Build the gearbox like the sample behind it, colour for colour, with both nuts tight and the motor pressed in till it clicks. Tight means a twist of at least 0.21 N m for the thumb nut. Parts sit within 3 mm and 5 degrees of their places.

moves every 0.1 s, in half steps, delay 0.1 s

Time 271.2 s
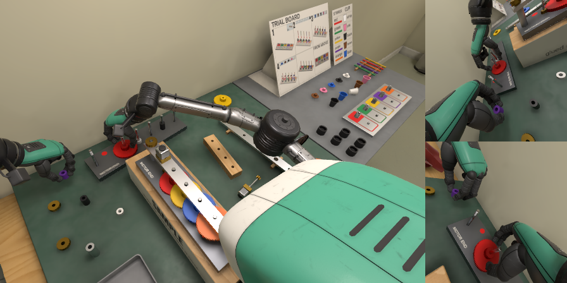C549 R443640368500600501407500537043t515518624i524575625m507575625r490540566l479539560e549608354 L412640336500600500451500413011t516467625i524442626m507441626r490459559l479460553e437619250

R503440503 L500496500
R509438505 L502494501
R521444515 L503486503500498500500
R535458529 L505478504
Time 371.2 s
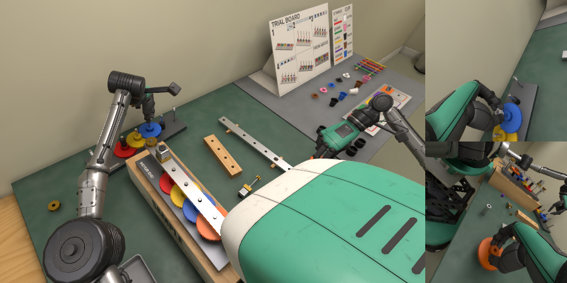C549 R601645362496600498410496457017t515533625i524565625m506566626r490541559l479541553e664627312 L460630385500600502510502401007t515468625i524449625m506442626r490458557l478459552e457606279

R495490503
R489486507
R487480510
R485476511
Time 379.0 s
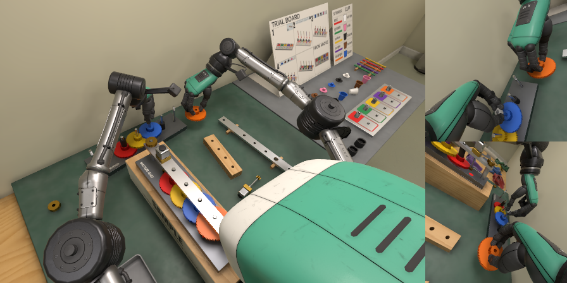C549 R497635403496600498412495452017t515533625i524564625m507566625r490542558l478541553e581605367 L460630385498600500510501400008t515468625i524449625m507442626r490458558l478460553e458606280

L506500502491500521500
L504500501492500519500
L503500500494500513500
L500502500
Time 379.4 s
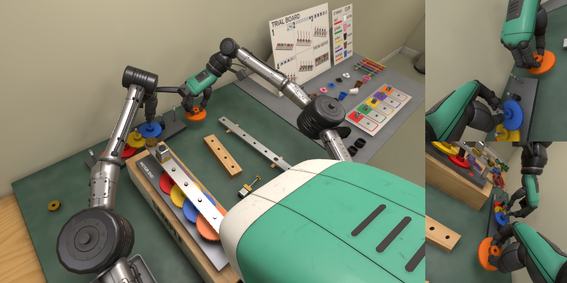C549 R497635403496600498412495452017t515533625i524564625m507566625r490542558l478541553e581605367 L460630386486599495510496401008t515468625i524449625m507442626r490458558l478460553e462604283

L500504500
L500506500
L501504498
L501502498e497494497
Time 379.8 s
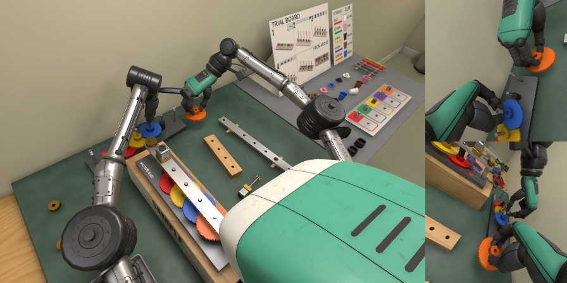C549 R497635403496600498412495452017t515533625i524564625m507566625r490542558l478541553e581605367 L460631386483598494510495401008t515468625i524449625m507442626r490458558l478460553e462604283

hold
hold
hold
hold
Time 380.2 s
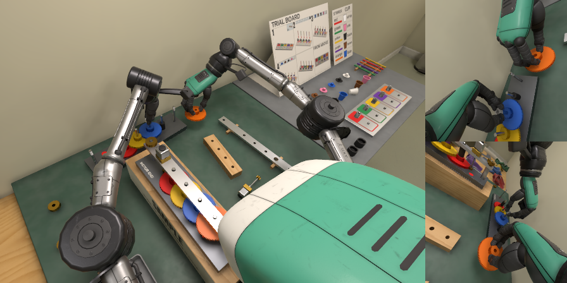C549 R497635403496600498412495452017t515533625i524564625m507566625r490542558l478541553e581605367 L460632386483598494510495401008t515468625i524449625m507442626r490458558l478460553e462603283

hold
L503502500
L503504500
L500504500
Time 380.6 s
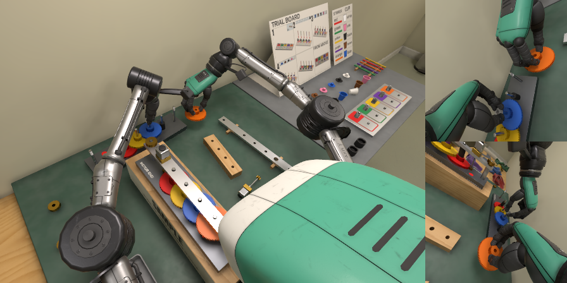C549 R497635403496600498412495452017t515533625i524564625m507566625r490542558l478541553e581605367 L461632386483598494510495401008t515468625i524449625m507442626r490458558l478460553e462603283

hold
L500502500
L501504498
hold
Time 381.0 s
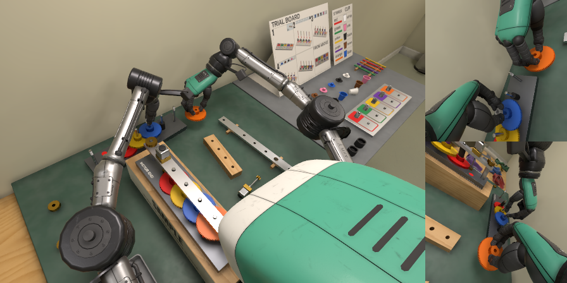C549 R497635403496600498412495452017t515533625i524564625m507566625r490542558l478541553e581605367 L461633386483598494510495401008t515468625i524449625m507442626r490458558l478460553e462604283

hold
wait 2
L500500500
L500504500
L500506500
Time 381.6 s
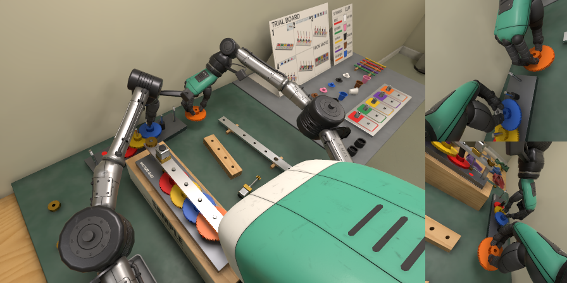C549 R497635403496600498412495452017t515533625i524564625m507566625r490542558l478541553e581605367 L461633386483598494510495401008t515468625i524449625m507442626r490458558l478460553e462604283

L500508500
L500510500
L501510498
L501510498t500492498
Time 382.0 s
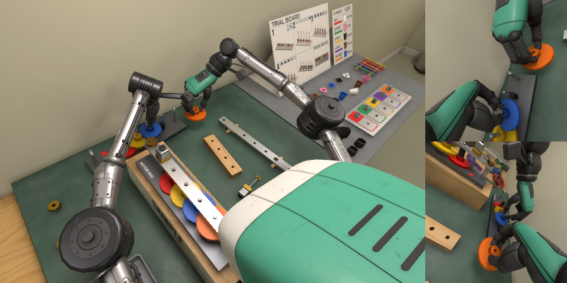C549 R497635403496600498412495452017t515533625i524564625m507566625r490542558l478541553e581605367 L461635386483598494510495401008t515468625i524449625m507442626r490458558l478460553e461605283

L500508500
L500506500
L501504498
L501502498
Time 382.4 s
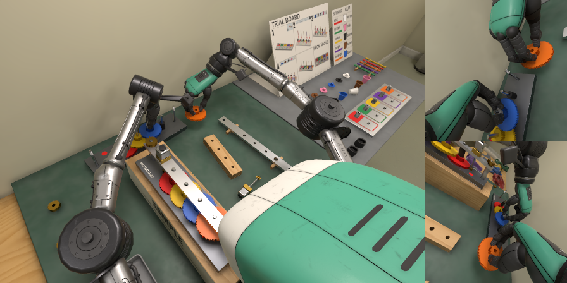C549 R497635403496600498412495452017t515533625i524564625m507566625r490542558l478541553e581605367 L461637386483598494510495401008t515468625i524449625m507442626r490458558l478460553e461606283

hold
hold
L500500500t500496499i500501500m500504499
L500502500t501500500i500501500m500501500
Rt501507498i500498500m499497499 Lt500501500i500499500m500499500
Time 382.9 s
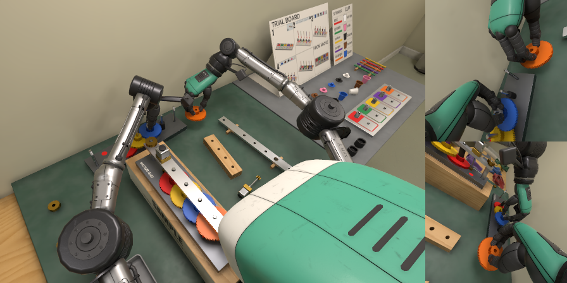C549 R497635403496600498412495452017t515533625i524564625m507566625r490542558l478541553e581605367 L461638386483598494510495401008t515468625i524449626m507442626r490458558l478460553e461606283

Lt500501500i500498500m500498500
Lt499502500i500496500m500497500
Lt500503500i500496500m500496500
Lt500507499i501487500m500491499r500500502l500500502
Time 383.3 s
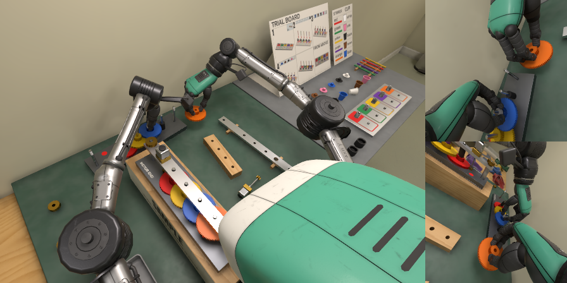C549 R497635403496600498412495452017t516533625i524565626m506566625r490542558l478541553e581605367 L461638386483598494510495401011t516470625i524447625m507441626r490458558l478460553e461606283

Lt500509499i500484500m500489499r500500504
Lt500505500m500492500l501501505
Lt500501500r500500503
Lr500500502l501501504
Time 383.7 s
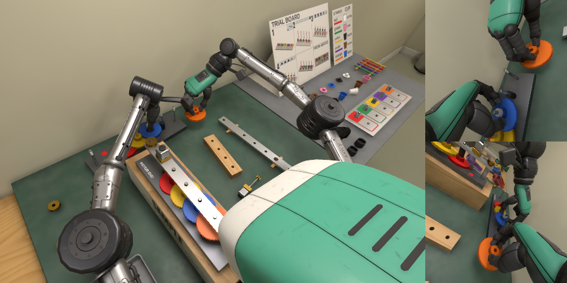C549 R497635403496600498412495452017t516534625i524565626m506566625r490542558l478541553e581605367 L461638386483598494510495401032t515478624i524432625m507430625r490458561l478460555e461606283

Lr500500502
Lr500500502
Ll500500501
Rt499506498 Lr500501501
L501496498r500501501
L501490498
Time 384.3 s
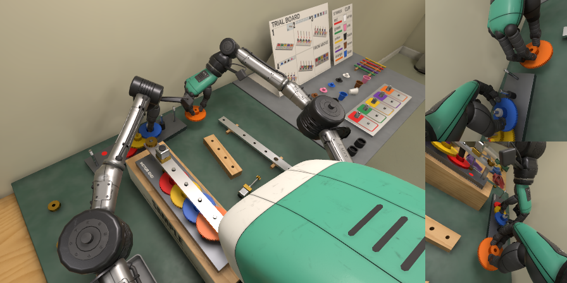C549 R497635403496600498412495452017t516534625i524565626m506566625r490542558l478541553e581605367 L461638386483598494510495401033t515477625i524430625m507429626r490458565l479461559e461606283

L500478500r500501501
L500470500
L498462499
L497456497
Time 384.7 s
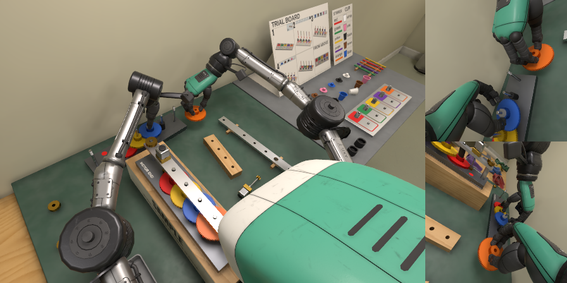C549 R497635403496600498412495452017t515533624i524565626m506566625r490542558l478541553e581605367 L461633386483598494510495401033t515477625i524430625m507429626r490460566l479461560e462603283

L493456486501502498500
L486462470501504496500
R500496497 L470472452502508494500
R500492497500502500500 L457480439502510491500e442502441
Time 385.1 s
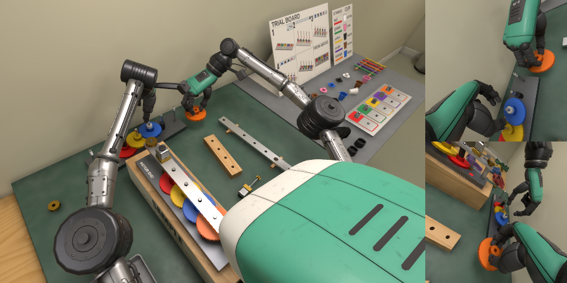C549 R497635403496600498412495452017t515533624i524565626m506566625r490542558l478541553e581605367 L459625383484599494509496400033t515477625i524430625m507429626r490460566l479461560e460601281

R498486499500504500500 L451488428501512490500
R498482499500506500500 L452490423501514490500
R498478496500508500500 L452496421501512490500
R497470495500510500500 L449496421502512488500
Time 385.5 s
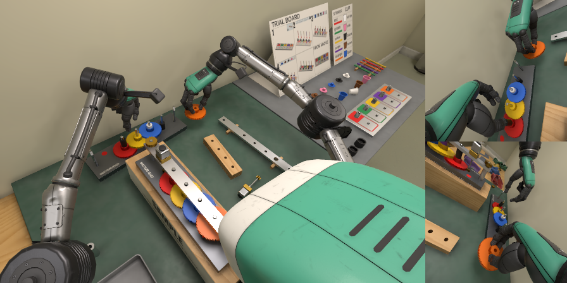C549 R497633403496600498411495454017t515533624i524565626m506566625r490542558l478541553e581604367 L449622368490599497500497400033t515477625i524430625m507429626r490460566l479461560e447603267

R497464495500512500500 L452494421502514488500e462516430
R495460496500514500500 L456494422501514490500
R494462495500518500500 L467496421501514493500
R488470493500520500500 L481502417499514494500
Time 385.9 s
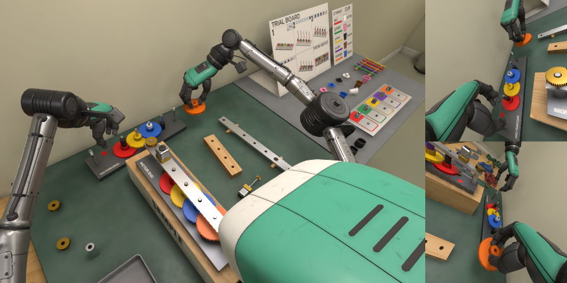C549 R496625402496600498407495464017t515533624i524564626m506566625r490542558l478541553e583600367 L438621349498600500489500401033t515477625i524430625m507429626r490460566l479461560e437609248

R482482493500520500500 L496506414498514496500
R478492492500522500500i499497499e505486497 L505508413498516499500
R474498491502522501500 L509508411498516499500
R473498488502522501500 L512506411498516499500
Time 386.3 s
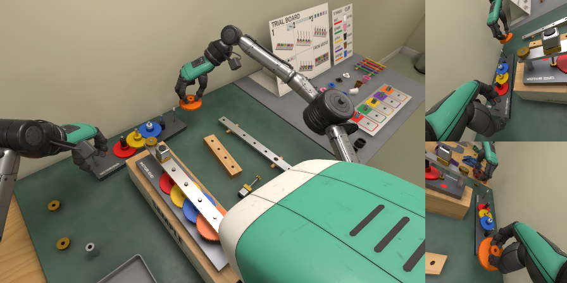C549 R491622400496600499402496480017t515533624i524564625m506566625r490542558l478541553e584597366 L437622331499600501478500403033t515477625i524430625m507429626r490460566l479461560e434612231

R473502488500524500500m501497499 L510512412498516499500
R474500491500524500500 L509512414498516499500
R472498490500524500500 L509510414498516499500
R473496488500524500500 L511510415498516499500
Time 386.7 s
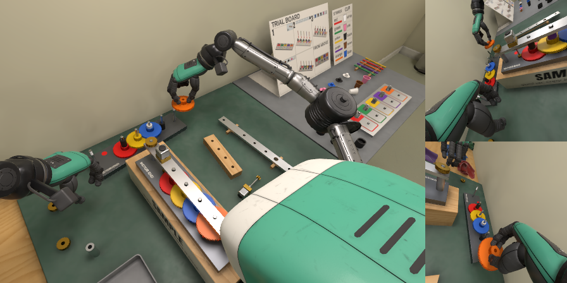C549 R486622398496600500400496495017t515533624i524564625m506566625r490542558l478541553e583597366 L439624314499600501468500405033t515477625i524430625m507429626r490460566l479461560e434615218

R473496488502524501500 L512524424498514499500
R473498488502522501500 L511540434498512499500
R474500491500522500500e491482490 L508552450498510499500
R474500491500524500500 L507558464498508499500
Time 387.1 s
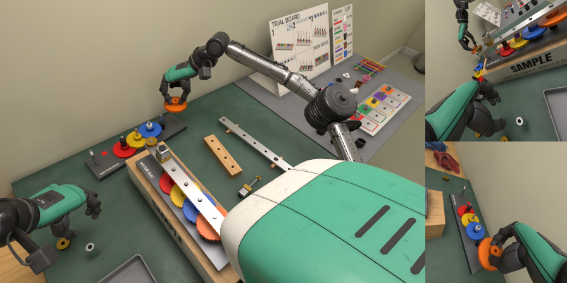C549 R479622396496600500401496515017t515533624i524564625m507566625r490542558l478541553e581593364 L441631296499600501457500410033t515477625i524430625m507429626r490460566l479461560e439616199

R474498491502524501500 L505556478
R474496491502522501500 L503546490498502499500
R476498491500520500500 L501538496
R478500492500520500500 L500532497
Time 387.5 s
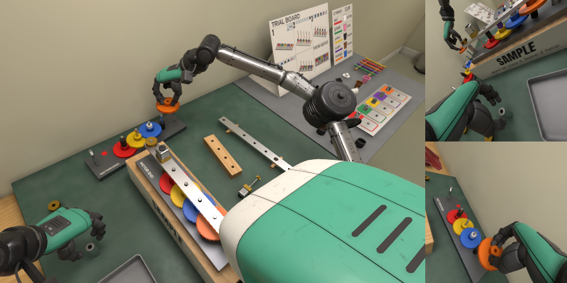C549 R474622394495600501405495530017t515533624i524564625m507566625r490542558l478541553e578591362 L442641292500600500455500411033t515477625i524430625m507429626r490460566l479461560e442617194

R481504492500516500500 L500522497
R485508493500512500500 L501512498
R491514495502508501500
R496518499500504500500t501506499 L500500500
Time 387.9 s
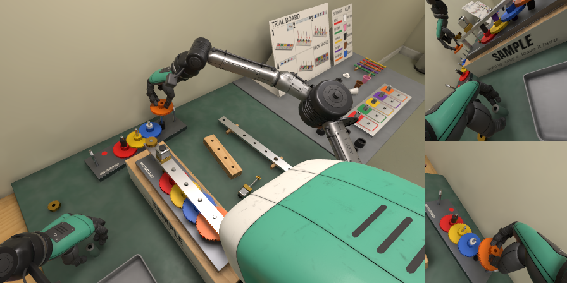C549 R470623393496600502409496542017t515533624i524564625m507566625r490542558l478541553e575589361 L442646292500600500455500411033t515477625i524430625m507429626r490460566l479461560e442617192

R499518502500502500500
R500516500
R501510498
R501506498
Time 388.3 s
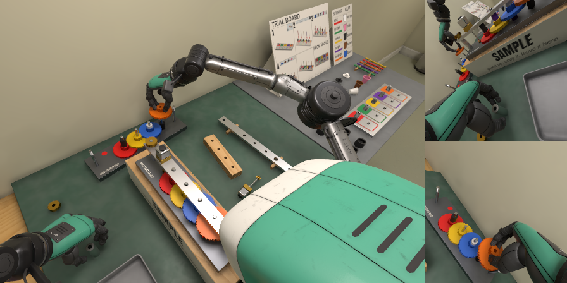C549 R469627393496600502410495544017t515533625i524564625m507566625r490542558l478541553e575590361 L442646292500600500455500411033t515477625i524430625m507429626r490460566l479461560e443617192

R500502500
hold
hold
hold
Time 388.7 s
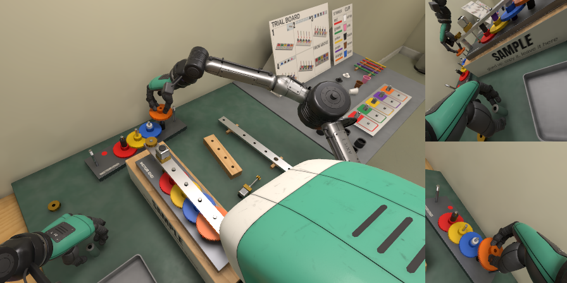C549 R469628393496600502410495544017t515533625i524564625m507566625r490542558l478541553e575590362 L442646292500600500455500411033t515477625i524430625m507429626r490460566l479461560e442617192

Lt500494500i500505500m500506500
hold
Li499505500m500506500
Lt499495500i499505500m500506500
Lt499496500i500505500m500506500
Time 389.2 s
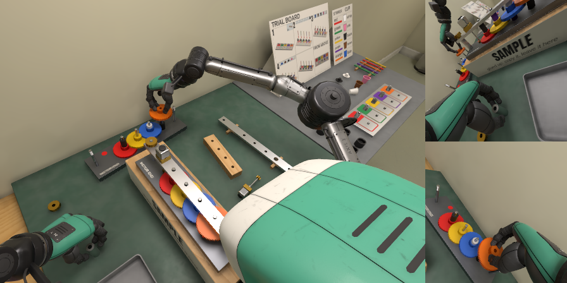C549 R469628393496600502410495544017t515533625i524564625m507566625r490542558l478541553e575590362 L442646292500600500455500411020t515471625i524436625m507436626r490460566l479461560e442617192

Lt500496500i500505500m500506500
Lt500495500i500505500m500506500
Lt500495500i500506500m500506500
Lt500498499i500501499m500502499
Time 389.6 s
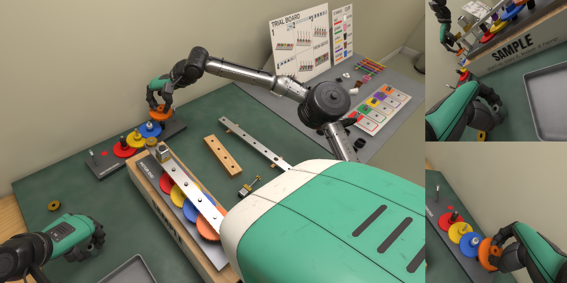C549 R469628393496600502410495544017t515533625i524564625m507566625r490542558l478541553e575590362 L442646292500600500455500411011t515468625i524441626m507442627r490460566l479461560e442617192

Lt501494498i499502499m499503498r500500499l500500499
Lt501489496i499503498m499504497r500500497l500500497
Lt501487496i499505498m499505497l501500497
Li499506498m500505497r500500497
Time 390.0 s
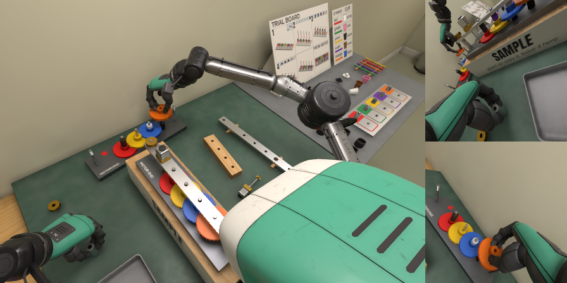C549 R469628393496600502410495544017t515533625i524564625m507566625r490542558l478541553e575590362 L442646292500600500455500411009t515466624i524441625m506443625r490460564l479461557e442617192

Lm500506498r500500497l501499498
Li499506498l500500498
Lr500500497l500500498
Lr500500497l500500498
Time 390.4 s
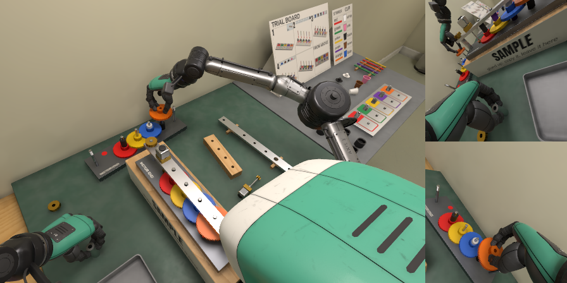C549 R469628393496600502410495544017t515533625i524564625m507566625r490542558l478541553e575590362 L442646292500600500455500411009t515466624i524441625m506443626r490460561l479461555e442617192

hold
L501496498r500499497l500499498
L501490498
L502484501
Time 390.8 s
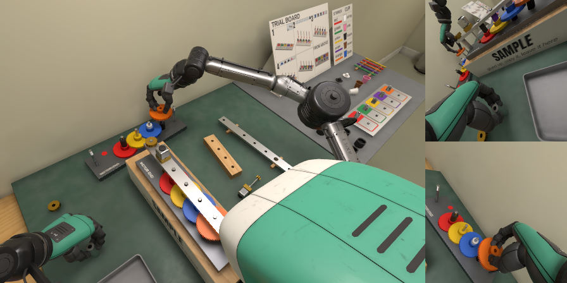C549 R469628393496600502410495544017t515533625i524564625m507566625r490542558l478541553e575590362 L442646292500600500455500411009t515466624i524441625m506443626r490460558l479460553e443617192

L502480501r500499499l500499499
L500476500
L499472504
L497470510r499499499l500499499
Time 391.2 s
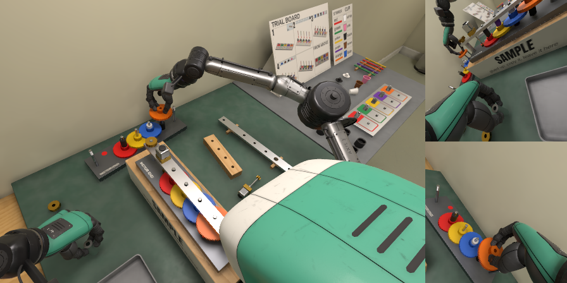C549 R469628393496600502410495544017t515533625i524564625m507566625r490542558l478541553e575590362 L442641292500600500455500411009t515466624i524441625m506443626r490459557l478459552e442617194

L492468519
L490470528e485496534
L488468537500498500500
L485464543
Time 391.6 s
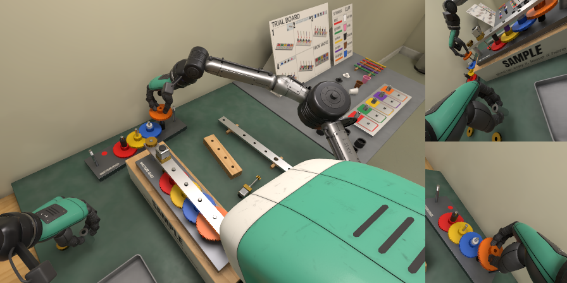C549 R469627393495600502410495544017t515533625i524564625m507566625r490542558l478541553e575590361 L440634298500600500455500411009t515466624i524441625m506443626r490458556l478458551e438617202

L485464550500498500500
L482462556
L482462556502496501500
L484460554e490482562
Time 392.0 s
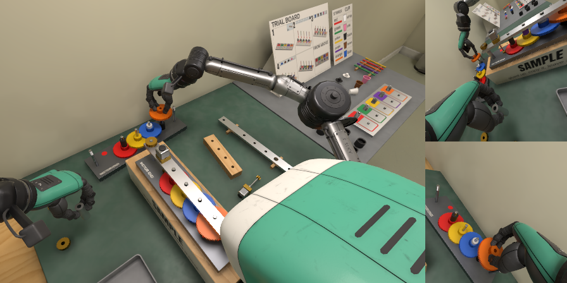C549 R469628393496600502410495544017t515533625i524564625m507566625r490542558l478541553e575590361 L436627308500600500456500410009t515466624i524441625m506443626r490458556l478458551e435617213

Re500494497 L484460554500498500500
L482460556500498500500
R501494498500500500500t502507498i500497499m499496499 L484462557502496501500t499489497r500499500
L484472560
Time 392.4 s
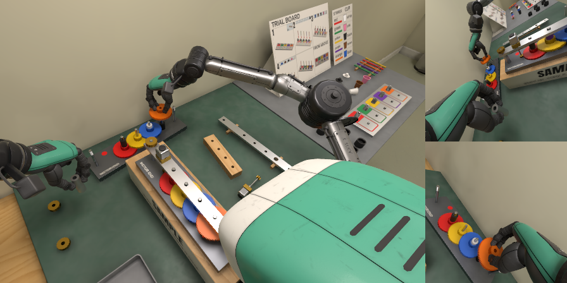C549 R469627393496600502410495544017t515533625i524564625m507566625r490542558l478541553e575589361 L433618321501600500458500409009t515466624i524441625m506443626r490458556l478458551e434612228

R500500500 L483482564502496501500
L485494568
L486498567502496501500
Rt500506498 L487498559500496503500
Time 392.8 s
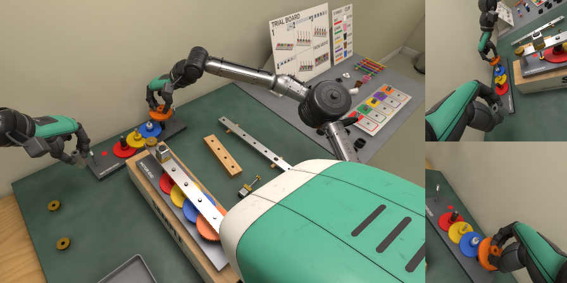C549 R469628393496600502410496544017t516533625i524564625m506565625r490542558l478541553e575589361 L429615335501600500460500408009t514466624i524441625m506443626r490457556l478458551e436608243

L488498555500496503500
L489498551502496501500
L491502542
L492508532502498501500
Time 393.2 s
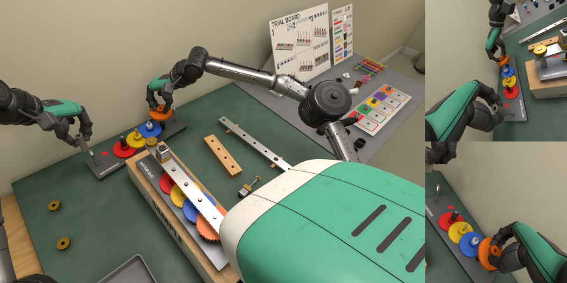C549 R469628393496600502410496544017t516533624i524564625m506565625r490542558l478541553e575589361 L427615347501600500463500407009t514466624i524441625m506443626r490457556l478458551e441605256

Rt499506498 L493512520
L497516510
L499518504
L500518500
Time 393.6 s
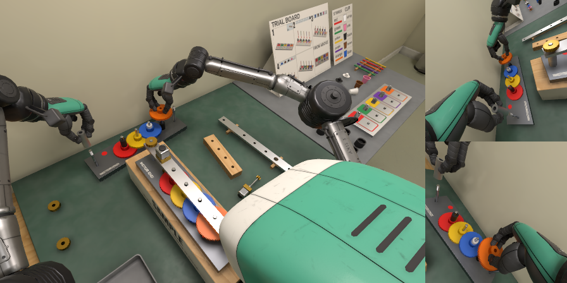C549 R469628393496600502410496544017t515533624i524564625m506565625r490542558l478541553e575589361 L426619351500600500463500407009t514466624i524441625m506443626r490457556l478458551e443605260

L501514498
L501508498t501489497m500506497
hold
hold
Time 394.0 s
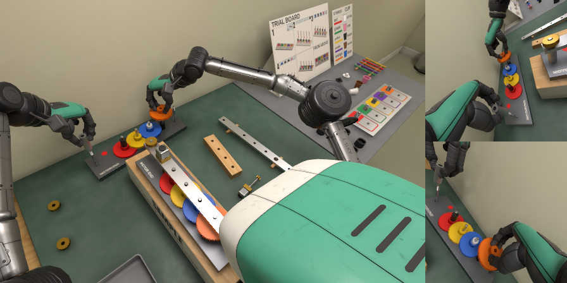C549 R469628393496600502410496544017t515533624i524564625m506565625r490542558l478541553e575589361 L426621351500600500463500407009t515466624i524441625m507443626r490457556l478458551e442607259

hold
R500500500500504500500 L500502500500500503500
R500500500500506500500 L499504502502500504500e498496493
R500502500500504500500 L500504500
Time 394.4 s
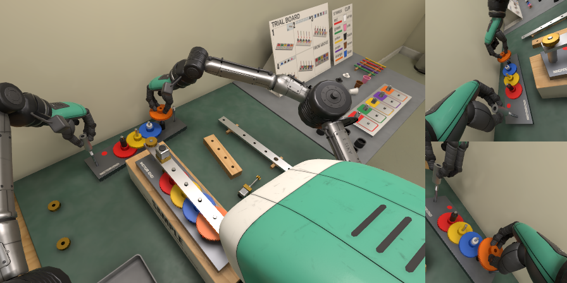C549 R469628393496600502411496546017t515533624i524564625m506565625r490542558l478541553e574589361 L426621351499600500463500407009t515466624i524441625m507443626r490457556l478458551e442607259

R501504498 L501504498
R501506498 L502508501
R500504500 L502506501
R501502498 L502504501
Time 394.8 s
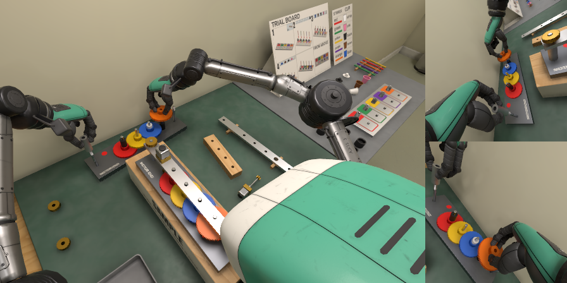C549 R469629393496600502412496547017t515533624i524564625m506565625r490542558l478541553e575589361 L426623351498600501463500407009t515466624i524441625m507443626r490457556l478458551e441607258

R501502498 L501502498
L501500498
hold
R501498498
hold
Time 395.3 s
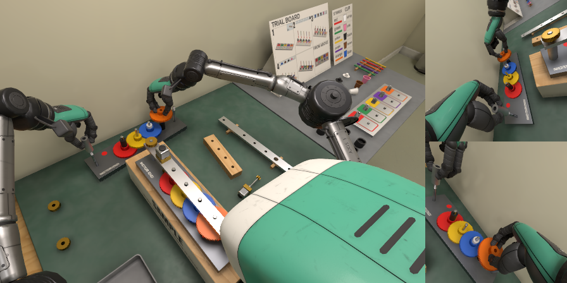C549 R469630393496600502412496547017t515533624i524564625m506565625r490542558l478541553e575589361 L426624351498600501463500407009t515466624i524441625m507443626r490457556l478458551e441608258

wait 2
R500500497 L500500500
R498502499
R500504500 L501502498
L501502498
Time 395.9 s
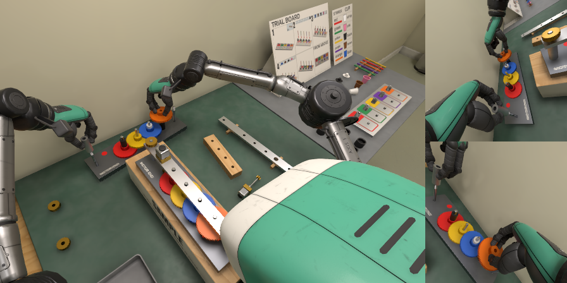C549 R469630392496600502412496547017t515533624i524564625m506565625r490542558l478541553e575589361 L426624351498600501463500407009t515466624i524441625m507443626r490457556l478458551e441608258

R500502500 L500502500
R501502498 L500502500t502489496
R501502498 L503504500
L501502498
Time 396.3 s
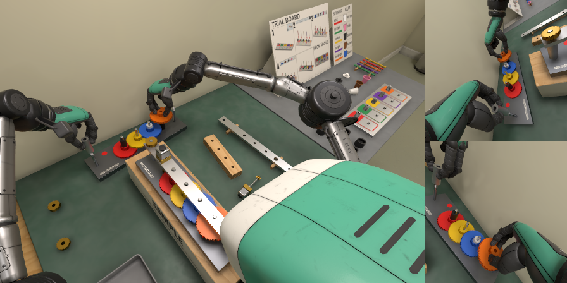C549 R469631392496600502412496547017t515533624i524564625m506565625r490542558l478541553e575590361 L426625351498600501463500407009t515466624i524441625m507443626r490457556l478458551e441608258

hold
hold
hold
R500500500 L500500500
R500502500 L500502500
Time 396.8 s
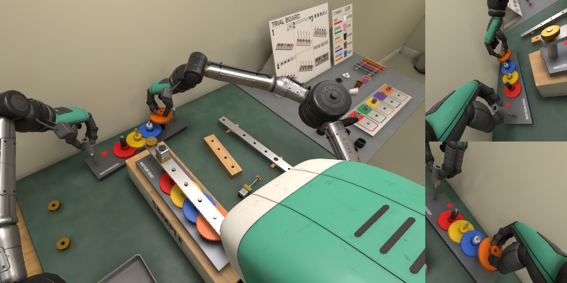C549 R469631393496600502412496547017t515533624i524564625m506565625r490542558l478541553e575590361 L426625351498600501463500407009t516466624i524441625m507443625r490457556l478458551e441608258

R501502498 L503504500
R501504498 L501506498
R501506498 L498508499
R500510500 L497512500
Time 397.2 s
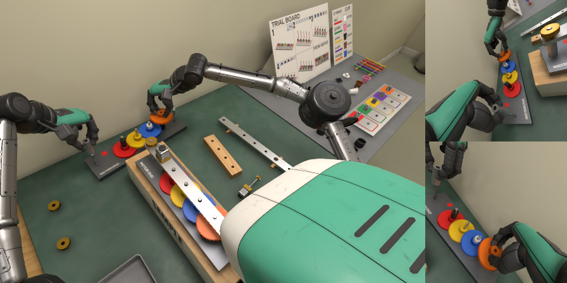C549 R469632392496600502412496547017t515533624i524564625m506565625r490542558l478541553e575590361 L426626351498600501463500407009t516466624i524441625m507443625r490457556l478458551e441609257

R500512500 L499514502t500489497i498506498
R500512500 L500516500
R500510500 L501514498
R498510499 L501514498
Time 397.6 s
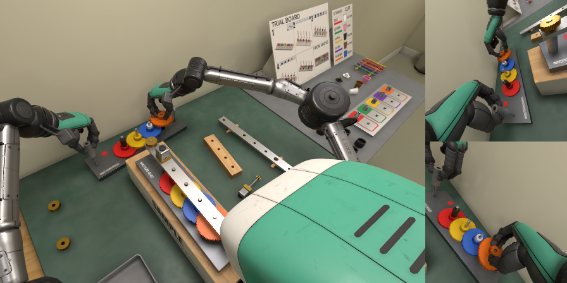C549 R469635393496600502412496547017t515533624i524564625m506565625r490542558l478541553e575591362 L425630351498600501463500407009t516466624i523441625m507444625r490457556l478458551e440611257

R501508498 L500512500
R501506498 L500508500
R500504500t499506499m501497499 L500504500
R500504500
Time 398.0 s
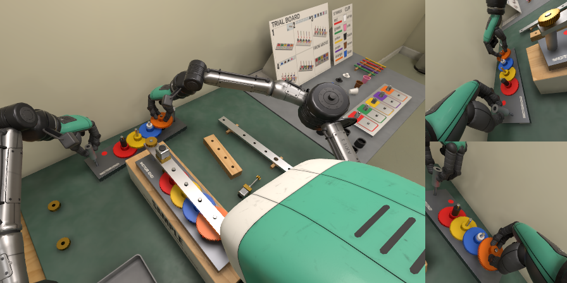C549 R469637392496600502412496547017t515533624i524564625m506565625r490542558l478541553e575592362 L426632351498600501463500407009t516466624i523441625m507444625r490457556l478458551e440612256

hold
L501500498
hold
L500500500t499488497
